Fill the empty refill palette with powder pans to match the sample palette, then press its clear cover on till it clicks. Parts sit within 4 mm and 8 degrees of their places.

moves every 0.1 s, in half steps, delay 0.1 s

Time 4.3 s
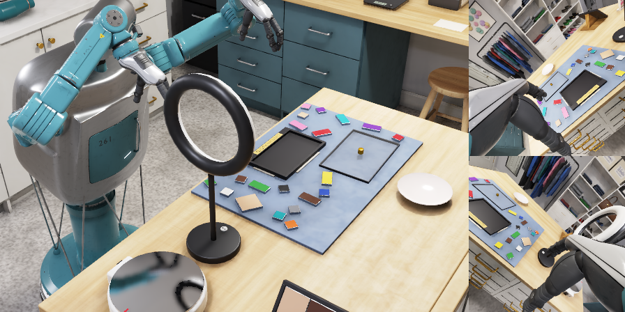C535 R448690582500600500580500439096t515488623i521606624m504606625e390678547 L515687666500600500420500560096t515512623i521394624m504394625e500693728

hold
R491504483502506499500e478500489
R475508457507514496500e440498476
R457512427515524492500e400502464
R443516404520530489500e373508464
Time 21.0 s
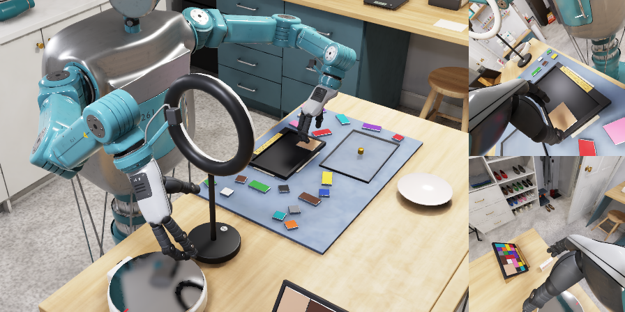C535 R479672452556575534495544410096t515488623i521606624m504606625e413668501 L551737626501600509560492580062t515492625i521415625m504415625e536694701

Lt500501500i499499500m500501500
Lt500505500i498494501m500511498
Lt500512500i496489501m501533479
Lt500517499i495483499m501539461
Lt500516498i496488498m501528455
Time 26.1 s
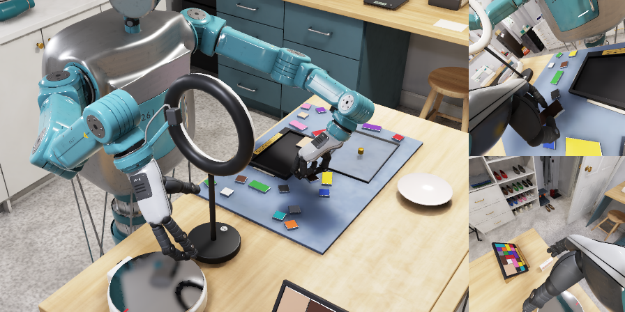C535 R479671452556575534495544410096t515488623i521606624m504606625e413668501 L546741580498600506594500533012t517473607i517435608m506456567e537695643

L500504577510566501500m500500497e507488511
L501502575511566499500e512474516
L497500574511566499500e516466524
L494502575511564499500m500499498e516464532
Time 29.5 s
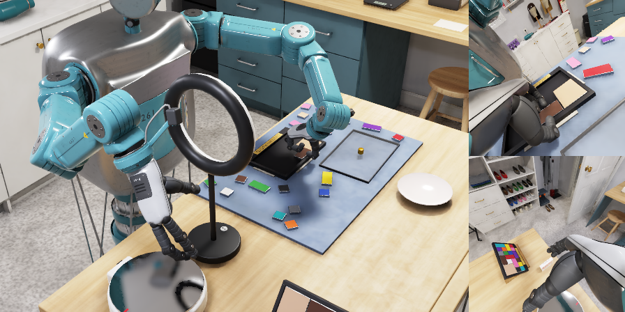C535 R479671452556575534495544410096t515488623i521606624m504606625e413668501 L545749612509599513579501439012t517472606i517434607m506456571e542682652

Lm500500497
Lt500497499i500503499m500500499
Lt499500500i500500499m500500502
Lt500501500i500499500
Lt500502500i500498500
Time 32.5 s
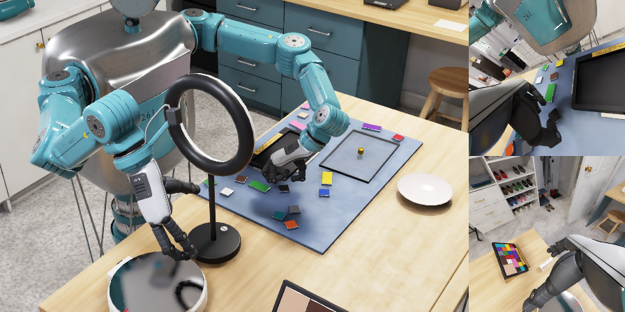C535 R479671452556575534495544410096t515488623i521606624m504606625e413668501 L529746575500600501599500511020t517478606i517429608m506456574e537685640

L499526502
L499528502
L502518501t500497500i500503500
L501510498t500495500i500505500
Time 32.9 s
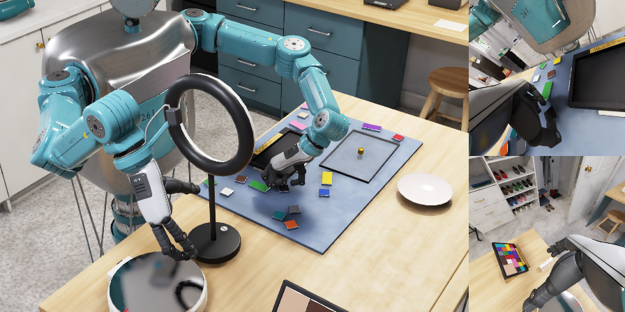C535 R479672452556575534495544410096t515488623i521606624m504606625e413668501 L529750575499600501599500511020t517478606i517429608m506456574e537687640

L501506498
Li500505500
Lt500498500i500505500
Li501505500
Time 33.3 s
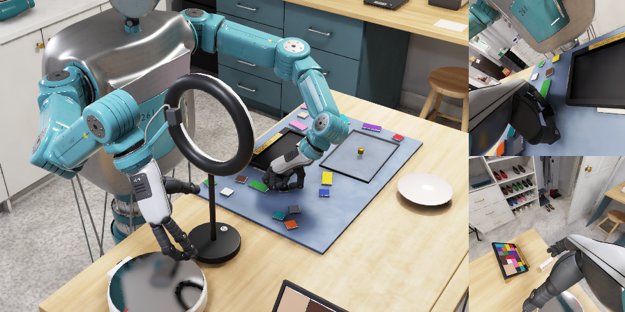C535 R479671452556575534495544410096t515488623i521606624m504606625e413668501 L529751575500600501599500511013t517473606i517434608m506456574e537688640

Lt500501499i500501499
Lt500499499i500502498m500500498
L500496500t501496498i501504497m500500497
L498486499m500500497
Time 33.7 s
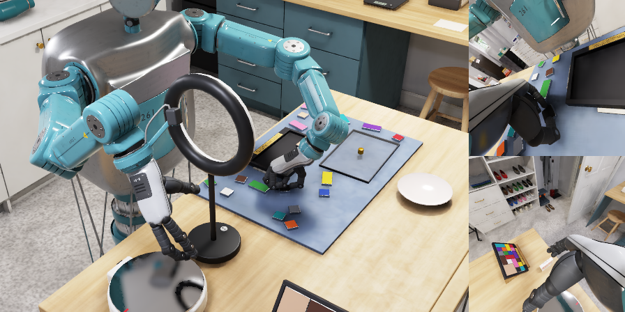C535 R479672452556575534495544410096t515488623i521606624m504606625e413668501 L529751575500600501599500511013t517474606i518435607m506456573e537688640

L502468513500494500500t500494498i501506498m500500497
L508452536502482501500m500500497e526464560
L516454565504470501500m500500497e533462591
L523474590506464502500m500500497e530474617
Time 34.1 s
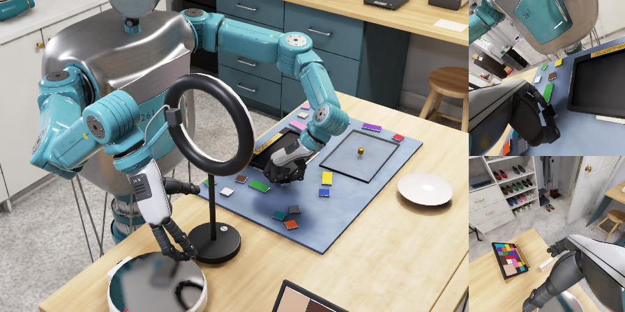C535 R479672452556575534495544410096t515488623i521606624m504606625e413668501 L530744580500600501598500520012t517473607i518435608m506456569e541682651

L529492607506462502500e520488629
L531500614505462504500m500500497e508494634
L528500615505462506500e497494630
L525500614505462504500m500500497e485494627
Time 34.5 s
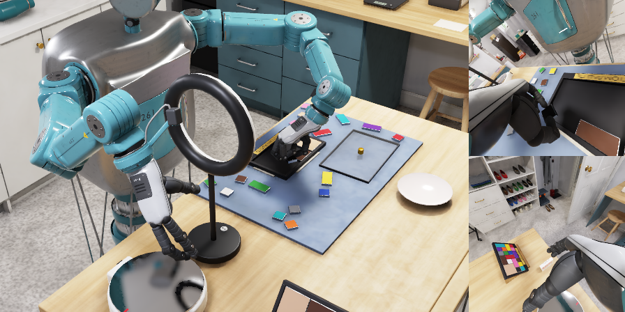C535 R479671452556575534495544410096t515488623i521606624m504606625e413668501 L535742600498600504590500543012t517473607i518435608m506456567e544680672

L523498611505460504500e474494622
L524500609507460506500
L521510598507464506500m500499499
L520524581505468504500
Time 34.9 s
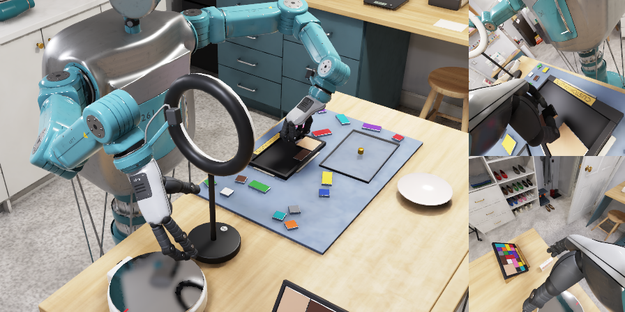C535 R479671452556575534495544410096t515488623i521606624m504606625e413668501 L540742623494600506574500567012t517473607i518435608m506456564e539679698

L516524553503476503500
L508516523
hold
hold
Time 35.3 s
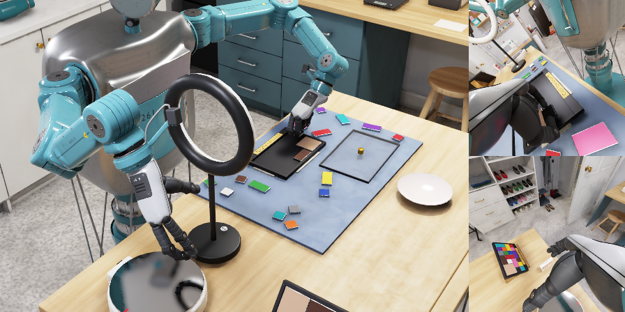C535 R479671452556575534495544410096t515488623i521606624m504606625e413668501 L543746635490599507562501579013t517473607i518435608m506455563e534681709

hold
hold
L500510500497498497500
L500518500495498494500
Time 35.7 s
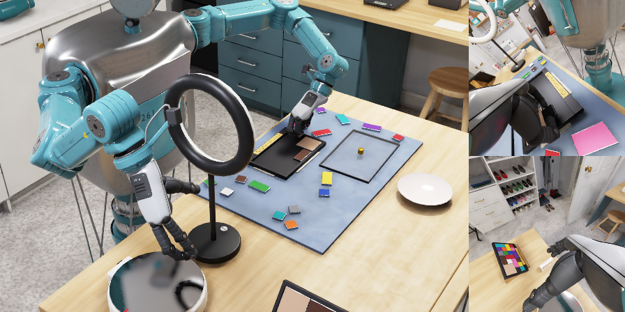C535 R479672452556575534495544410096t515488623i521606624m504606625e413668501 L543747635491599506561500579013t517473607i518435608m506455563e533681709

L504516501
L508510500t500496498i501505498
L508506500t500499499i500502499
L504504499t500501500i500499500
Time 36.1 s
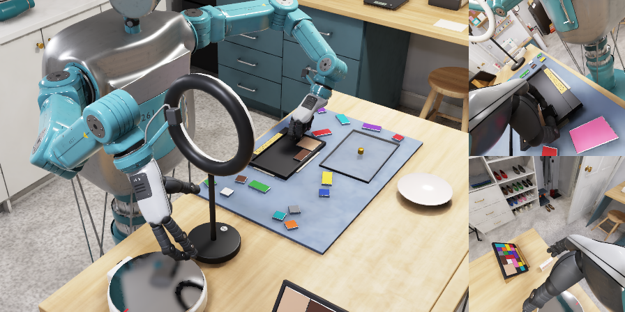C535 R479672452556575534495544410096t515488623i521606624m504606625e413668501 L545749635493600505561500579013t517473607i518435608m506455563e533682709

Lt500502500
Lt500503500i500498500
Li500498500
hold
hold
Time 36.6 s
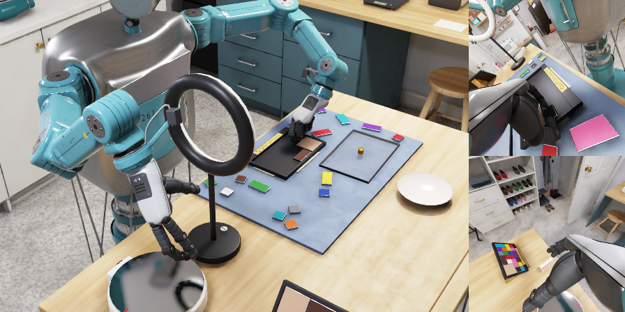C535 R479672452556575534495544410096t515488623i521606624m504606625e413668501 L545749635493600505561500579016t517475606i517432608m506455563e534682709

L500490500t499501501
L497478497t499504501i500497500
L483466478498498499500t499503500i499496500m500501505
L464464454499498498500m500502507
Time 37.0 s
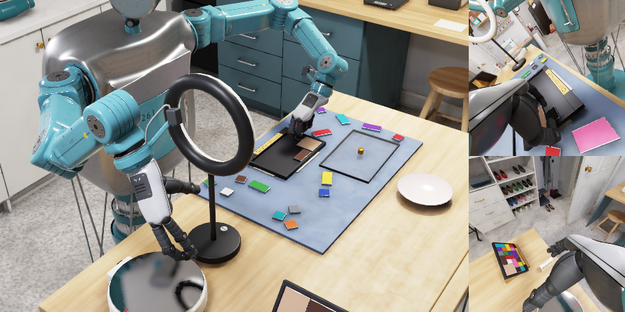C535 R479671452556575534495544410096t515488623i521606624m504606625e413668501 L543745633493600505561501580020t517478607i517430608m506455564e533681709

L443472427499498498500m500502508e517484470
L429484408497498497500m500500506
L423492402497496497500t500499500m500499504
L418496403m500499503
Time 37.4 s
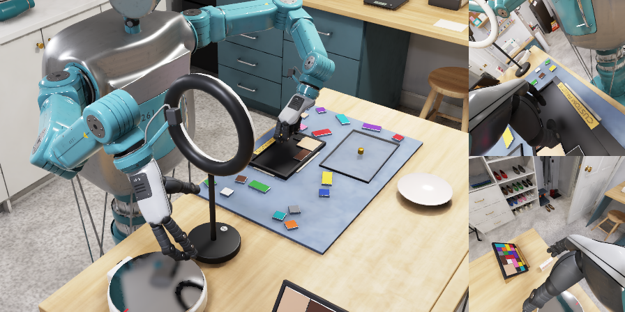C535 R479672452556575534495544410096t515488623i521606624m504606625e413668501 L530741616495600504559500581021t516478606i517428608m506457573e538678700

L416498404497498497500e528488419
L415500406497498497500e525484409
L416500404497498497500e520484399
L416500402497496497500e511486384
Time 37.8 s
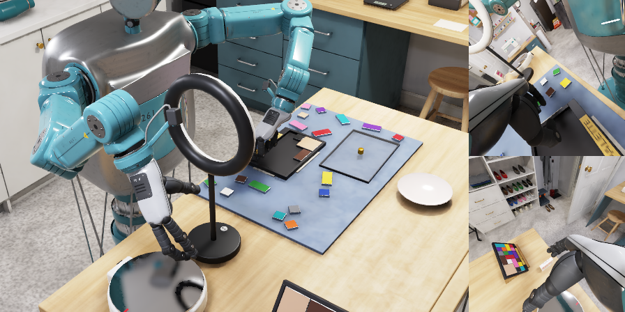C535 R479671452556576534495544410096t515488623i521606624m504606625e413668501 L512741596497600502558499581020t517478607i517428608m506456574e543676680

L417504400e503486378
L422510404496498499500e492492379
L435520418497498497500
L451530441497498497500
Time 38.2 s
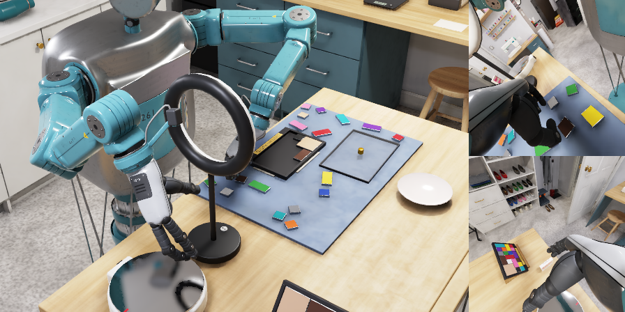C535 R479672452556575534495544410096t515488623i521606624m504606625e413668501 L496743576499600501557499582020t517477607i517428608m506456574e542674656

L472526469496498499500
L491514487
hold
hold
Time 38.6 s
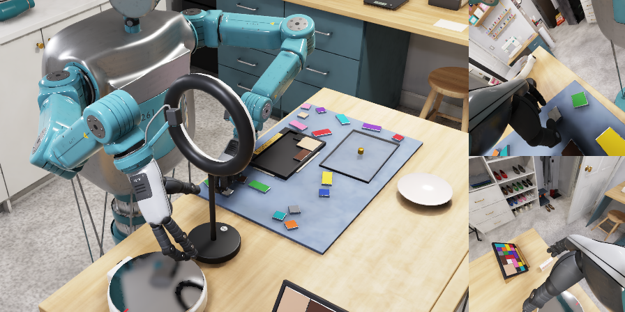C535 R479671452556575534495544410096t515488623i521606624m504606625e413668501 L492746572500600500556500583020t517477607i517428608m506456574e541676650

hold
L500512500
L500522500
L500522500
L500516500t500498500i500503500
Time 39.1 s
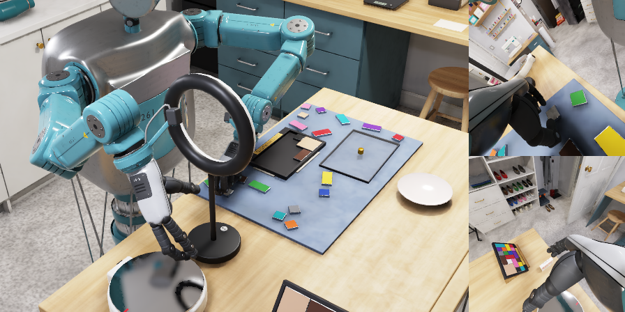C535 R479671452556575534495544410096t515488623i521606624m504606625e413668501 L493749572500600500556500583020t517477607i517428608m506456574e541678650

L500510500t501495500i501505500
L499506502i501505500
Li501505500
Li500505500
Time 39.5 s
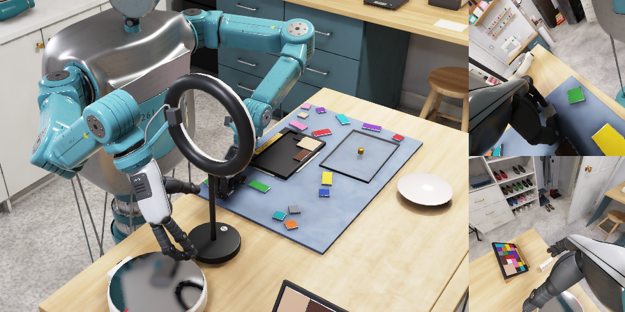C535 R479671452556575534495544410096t515488623i521606624m504606625e413668501 L492751572500600500556500583014t517473607i518433608m506456574e541679650

Lt500499500i500505500
Lt500502499i500501499
Lt500499498i501503498m500500498
L502496501t500496498i501504497m500500497
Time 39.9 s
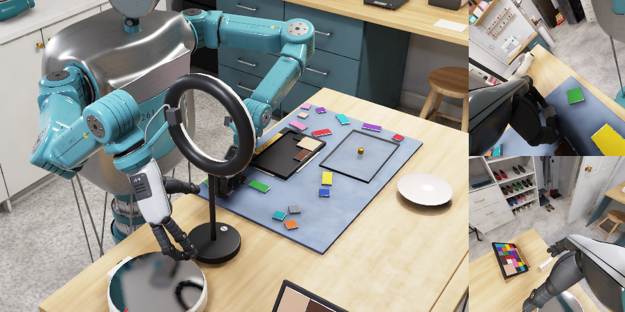C535 R479672452556575534495544410096t515488623i521606624m504606625e413668501 L492751572500600500556500583013t517474606i518436608m506456574e541679650

L502486501m500500497
L512470510t500494498i501506498m500500497
L529454528501502502500m500500497
L554454551503504503500m500500497
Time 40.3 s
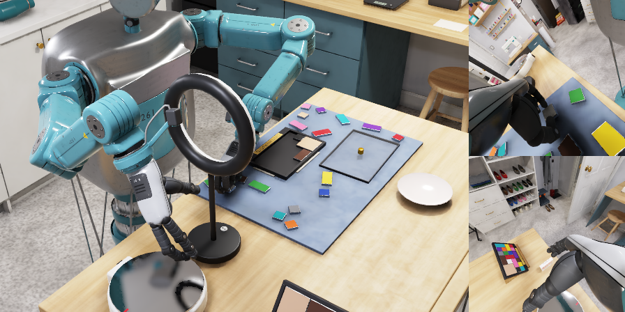C535 R479672452556575534495544410096t515488623i521606624m504606625e413668501 L495745575499600500556500583012t517473607i518435608m506456570e542676654

L574470572505504506500i501507497m500500497
L588486583505502506500e508504607
L591494586505504506500m500500497e500508604
L593496588505504506500e492512596
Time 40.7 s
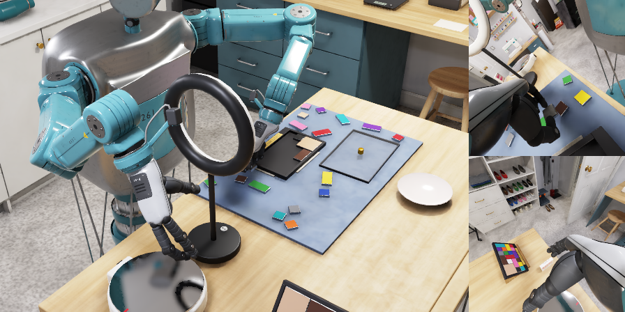C535 R479672452556575534495544410096t515488623i521606624m504606625e413668501 L510741589496600502558500582012t517473607i518435608m506456567e544676670

L592502592505504506500m500500497e487514594
L593506593505504504500e483512578
L597508589505502504500e483510564
L588514576505502504500m500499498
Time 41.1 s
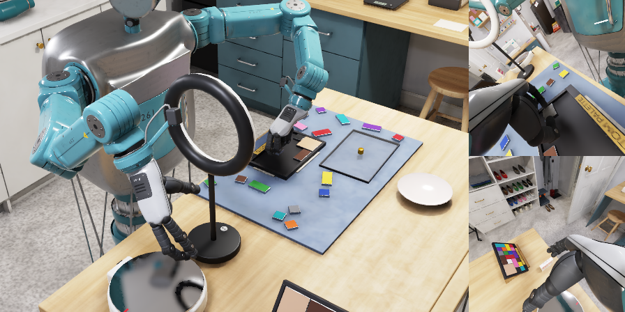C535 R479671452556575534495544410096t515488623i521606624m504606625e413668501 L532741610492600505560501580012t517473607i518435608m506456564e541679693

L570526560505502504500
L544526540503502503500
L519518520
L503508505
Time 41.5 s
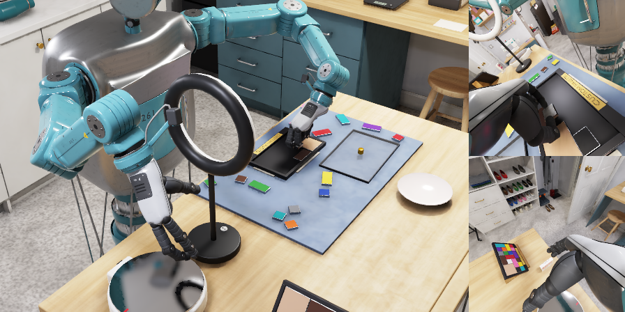C535 R479671452556575534495544410096t515488623i521606624m504606625e413668501 L542745619490599506561501579013t517473607i518435608m506455562e539681697

L498502499502500499500
hold
hold
L501508498499500498500
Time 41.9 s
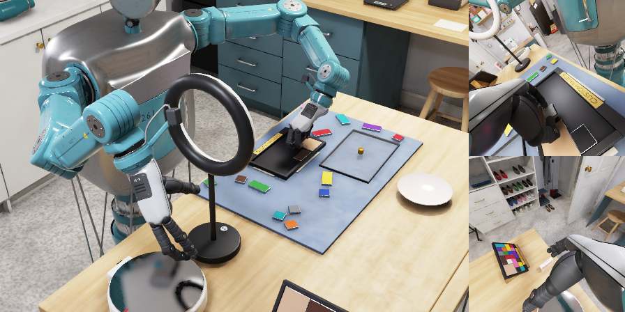C535 R479671452556575534495544410096t515488623i521606624m504606625e413668501 L542746619490599507561500579013t517473607i518435608m506455562e539681697

L501516498495500496500
L504516499
L508510502t500497499i501506498
L506506502t500499499i500502499
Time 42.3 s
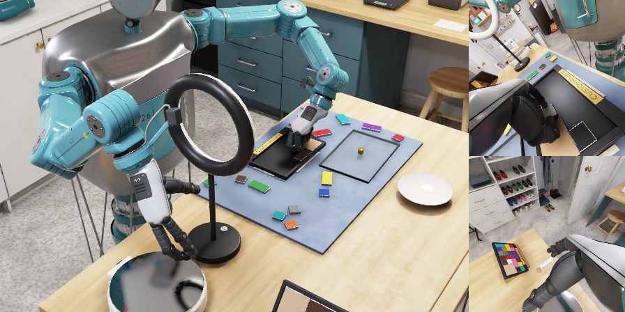C535 R479671452556575534495544410096t515488623i521606624m504606625e413668501 L542749619492600505561501579013t518473607i518435608m506455562e539682697

Lt500501500i500499500
L502504499i500498500
Lt499503500i500497500
Lt499502500m500501502
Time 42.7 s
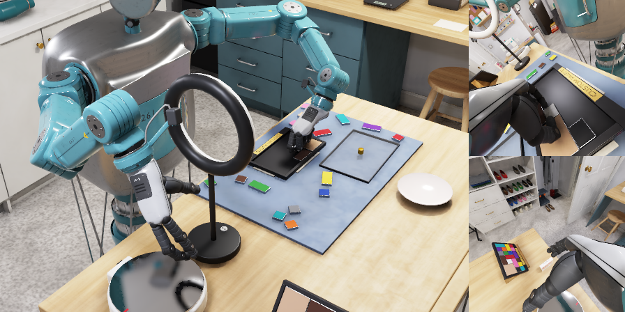C535 R479672452556575534495544410096t515488623i521606624m504606625e413668501 L543749619492600505561501579014t518473607i518434608m506455562e539683697

Lm500501506
Lm500500507
Li499500500m500499507
L500498500m500500506
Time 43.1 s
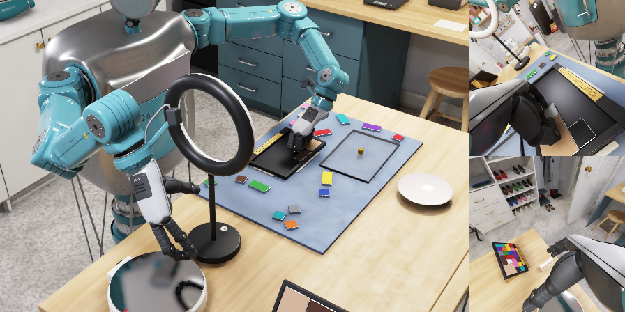C535 R479671452556575534495544410096t515488623i521606624m504606625e413668501 L543749619492600505561501579016t517475607i518432608m506456569e539683697

L499488502m500501505
L499478498500496500500t500502500i500497500
L495468474498486499500t500503500
L494464444499474498500e508480481
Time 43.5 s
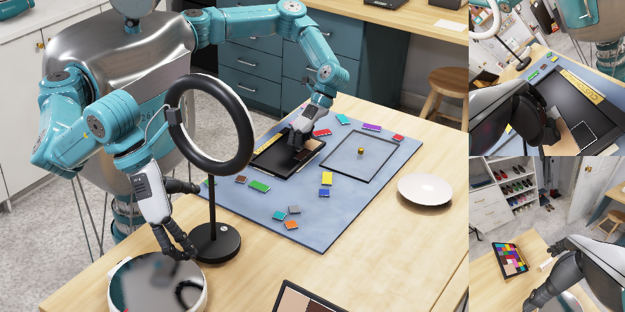C535 R479671452556575534495544410096t515488623i521606624m504606625e413668501 L542745617492600504557501582018t517477606i517430608m506457574e539681697

L488474413499466496500e514478458
L486486392499462496500e518482439
L485496381497460495500e519484422
L488500378497458495500e516480411
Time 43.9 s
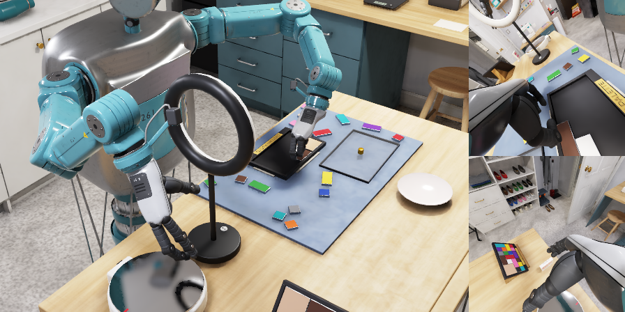C535 R479671452556575534495544410096t515488623i521606624m504606625e413668501 L540742596494600502534500594020t517478607i517429608m506457574e543677685

L490500374497458495500e510472397
L490498374497460495500
L487498375497460495500
L485504383500460494500
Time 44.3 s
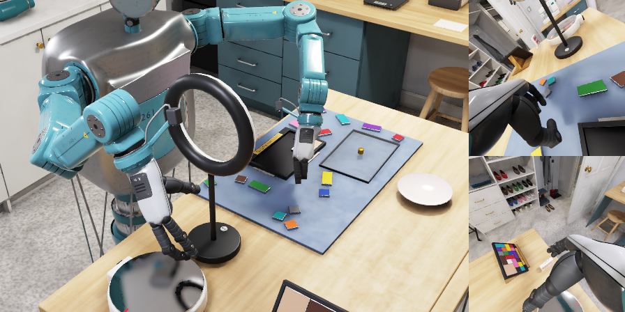C535 R479671452556575534495544410096t515488623i521606624m504606625e413668501 L538741573496600501509500600020t517478607i517429608m506457574e544673668

L487518402500462494500
R500500500 L491530424497466495500
L496526457497480497500
L500514485499492498500e494500479
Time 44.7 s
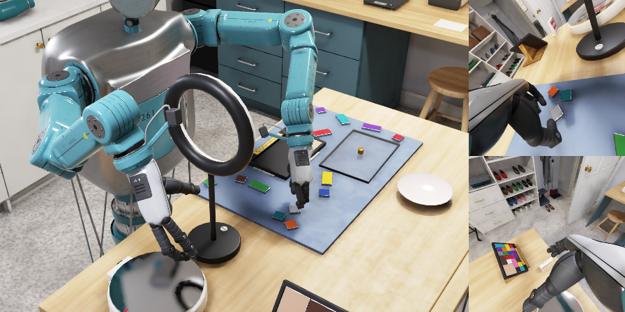C535 R479672452556575534495544410096t515488623i521606624m504606625e413668501 L535746554499600500483500599020t517478607i517429608m506457574e539672645

hold
hold
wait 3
L499502502
hold
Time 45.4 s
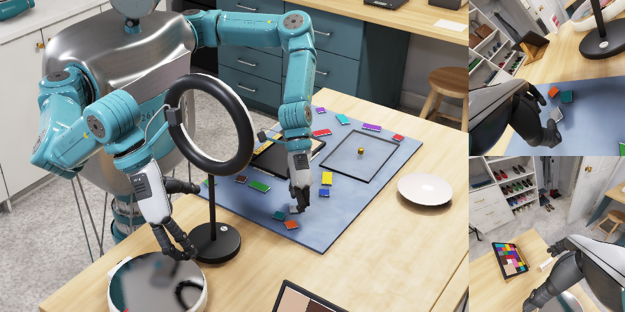C535 R479672452556575534495544410096t515488623i521606624m504606625e413668501 L536746554500600500482500598020t517478607i517429608m506457574e539671645

hold
hold
L500512500500504500500
L498522499500506500500
L498524499
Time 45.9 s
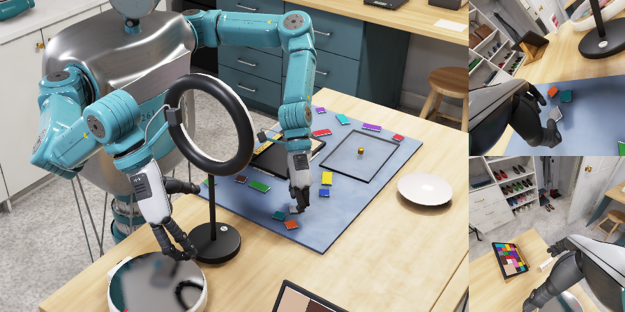C535 R479672452556575534495544410096t515488623i521606624m504606625e413668501 L536747554500600500483500599020t517478607i517429608m506457574e539672645

L498516499500502500500t500497500i500503500
L498510499t500495500i500505500
L498506499i500506500
Li501506500
